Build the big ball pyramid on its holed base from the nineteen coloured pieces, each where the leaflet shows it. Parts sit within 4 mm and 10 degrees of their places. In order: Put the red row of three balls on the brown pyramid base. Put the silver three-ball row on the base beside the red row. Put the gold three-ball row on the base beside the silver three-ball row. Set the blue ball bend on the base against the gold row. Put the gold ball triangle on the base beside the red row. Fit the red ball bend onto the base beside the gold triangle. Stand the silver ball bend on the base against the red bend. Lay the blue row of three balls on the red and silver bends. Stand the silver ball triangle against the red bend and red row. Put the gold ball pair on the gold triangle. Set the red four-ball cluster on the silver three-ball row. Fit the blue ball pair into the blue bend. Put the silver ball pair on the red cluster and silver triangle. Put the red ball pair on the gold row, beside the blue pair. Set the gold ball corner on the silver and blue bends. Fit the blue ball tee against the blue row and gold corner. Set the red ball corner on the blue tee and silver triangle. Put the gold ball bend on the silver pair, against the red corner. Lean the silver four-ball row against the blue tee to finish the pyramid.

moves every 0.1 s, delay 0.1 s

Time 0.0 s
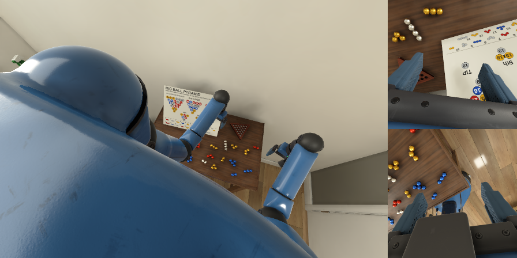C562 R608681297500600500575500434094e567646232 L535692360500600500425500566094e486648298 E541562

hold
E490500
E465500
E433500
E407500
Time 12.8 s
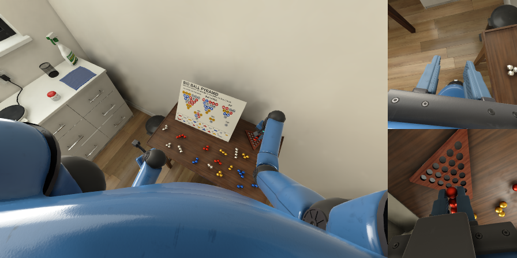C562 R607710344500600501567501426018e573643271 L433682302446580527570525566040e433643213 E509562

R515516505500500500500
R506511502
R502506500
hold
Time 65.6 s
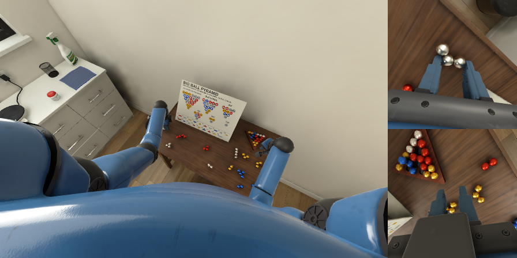C562 R605700318511596525553516417026e557653235 L455721370501600500501500600037e451643292 E509562

R475483513504522525500 L533474490494476493500
R472482513502523528500 L541481489492470492500
R471482513500523529500 L545486488491468492500
R471482514498522530500 L546488486490468492500
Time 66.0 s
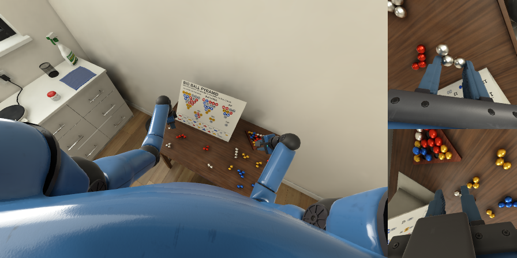C562 R594693324485594532515534407029e559652239 L468711366512599494466509594037e453644290 E509562

R470482514496522530500 L546490486488468492500
R469482516495521530500 L545490486487468492500
R468486517494519529500 L544490487486469493500
R469491517493516526500 L544492488484469494500
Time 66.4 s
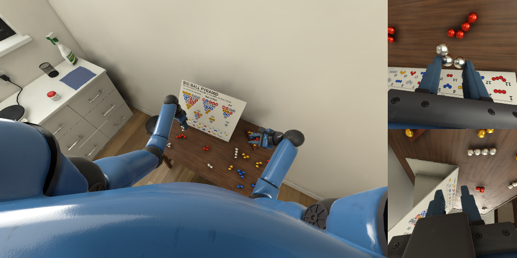C562 R579685331454580538464522409029e562652244 L491705359529595487426531559037e458644289 E509562

R471500516494511520500 L544494488483469495500
R475507514496507513500 L544495487482470495500
R482509510498504507500 L544494486481471495500
R489508505 L544492486480472496500
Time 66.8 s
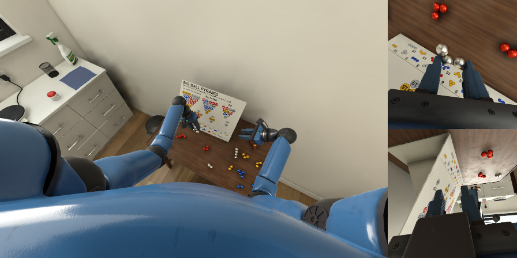C562 R567685338440569540447503415029e562652246 L510703354544588479412546510037e462643289 E509562

R495504502 L545492486478472497500
L545493487477473497500
L545493487476474498500
L545493487476474498500
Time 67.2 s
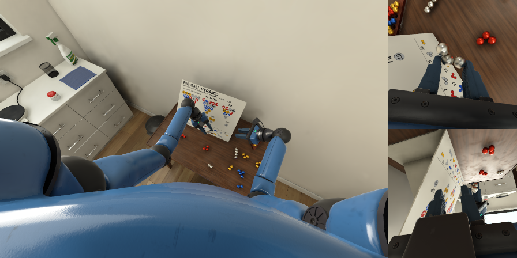C562 R565687339439569540447502415029e562652246 L527700349555579473418545465037e465642291 E509562

L543493487476476499500
L539493488476479499500
L532494490479482499500
L525495491484486500500
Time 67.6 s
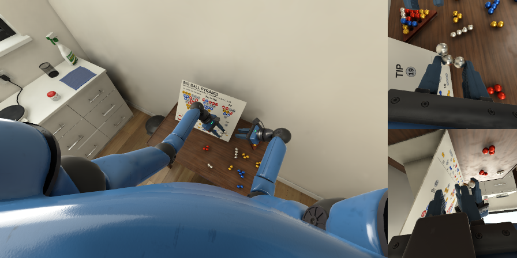C562 R565687339439569540447502415029e562652245 L546697343567567468439525425037e471640292 E509562

L517496494489491500500
L510497497493495500500
L505499498
hold
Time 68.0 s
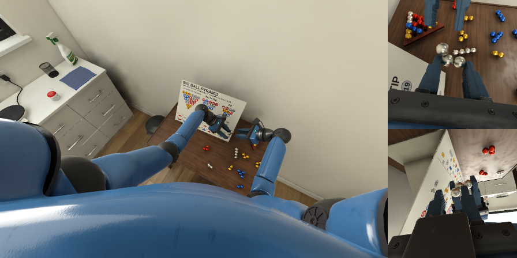C562 R565687339439569540447502415029e562652246 L554696340571562466451510413037e473639293 E509562

hold
hold
R496504502
R491508504501499501500
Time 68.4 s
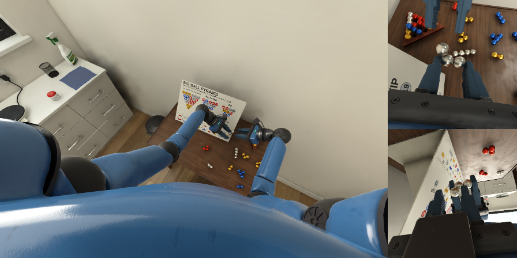C562 R565687339439569540447502415029e562652245 L555696340571561466451509413037e474639293 E509562

R490509504
R491508504
R493506503
R496504502
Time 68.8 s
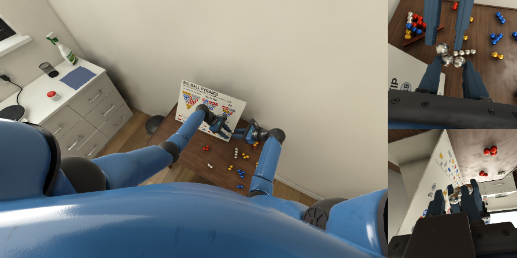C562 R561691341438568540448503415029e562652246 L555696340571561466451509413037e474639293 E509562

hold
hold
R500499500500500500470
hold
hold
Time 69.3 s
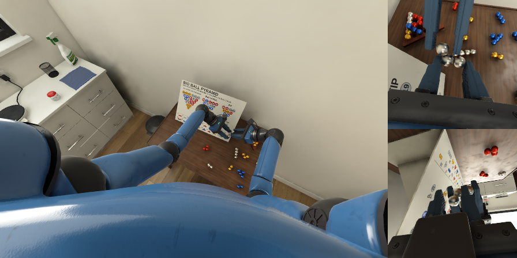C562 R560692341438568540447503415029e561652246 L555696340571561466451509413037e474639293 E509562

hold
hold
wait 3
L500500500499500500514
L500500500499500500512
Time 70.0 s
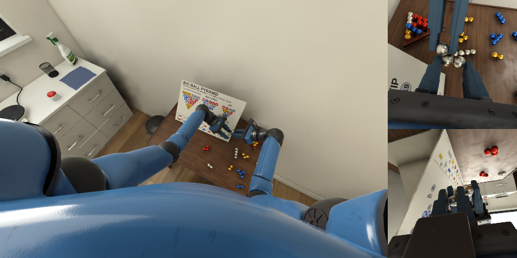C562 R560692341438568540447503415017e561652246 L555696340571561466451509413037e474639293 E509562

hold
hold
hold
hold
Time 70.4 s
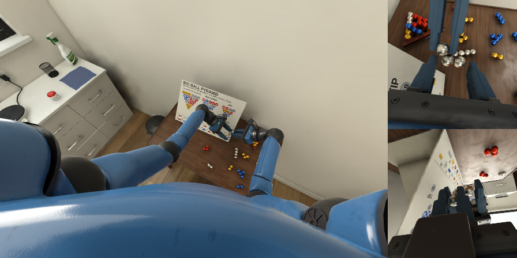C562 R560692341438568540448503415017e561652246 L555696340571561466451509413049e474638293 E509562

hold
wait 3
L495495502
L488490505501500500500
L478485508502500500500
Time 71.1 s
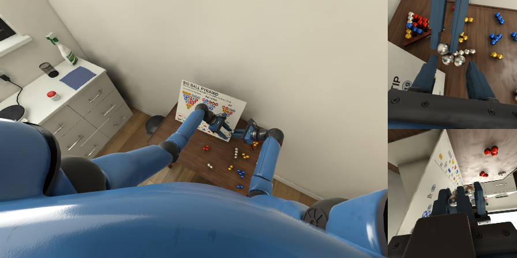C562 R560692341438568540448503415017e561652246 L553694341571561466451509413049e473639293 E509562

R500500499 L470485511503501501500
R504502499498501498500 L467499507508504504500
R511505498496502495500 L469515501512506506500
R523509498492503491500 L476522497512507507500
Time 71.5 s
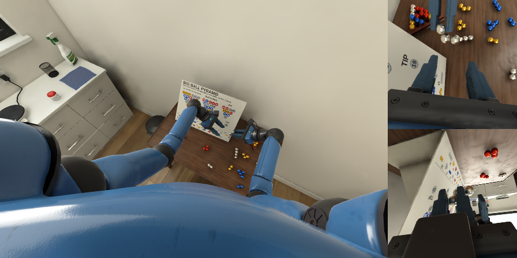C562 R562693341440570539447502415017e562652246 L540692344568567470447515416049e468641291 E509562

R533511498488505487500 L484520496510506506500
R540509500485507485500 L490514497507504504500
R542508503484508484500 L494509498504503503500
R542507505484509482500 L498504500502501501500
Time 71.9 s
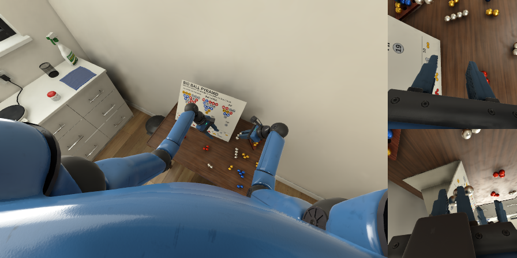C562 R577697341459586529440497420017e564651252 L533699343560576474440522423049e465644286 E509562

R540506506484510481500 L500501500501500500500
R538506508483510481500
R536507510483510481500
R533511510484509482500
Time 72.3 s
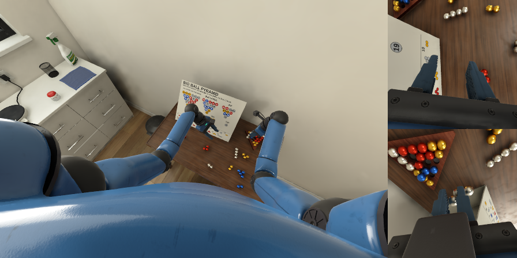C562 R594700344487599508428497431017e569647264 L533700343560576475439522424049e465644285 E509562

R529516509486507483500
R521521507489505487500
R513523504492503492500
R506519501496502496500
